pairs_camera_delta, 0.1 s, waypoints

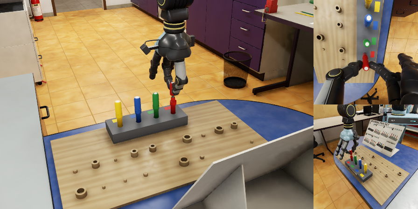R 51 -59 958, 1 84 54, -38 -49 78, 13, tips 0 -19 175, 30 98 176, 0 17 178, -30 102 174. Camera 566, -3 -87 -49

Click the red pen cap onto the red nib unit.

position x=+0 y=+6 z=+3 rotation rx=-0.3 ry=+0.0 rz=+0.2 grip=-12 thumb thumb_x=+0 thumb_y=+16 thumb_z=-7 index index_x=+0 index_y=+0 index_z=+0 middle middle_x=+0 middle_y=-26 middle_z=-12 ring ring_x=+0 ring_y=+0 ring_z=+0
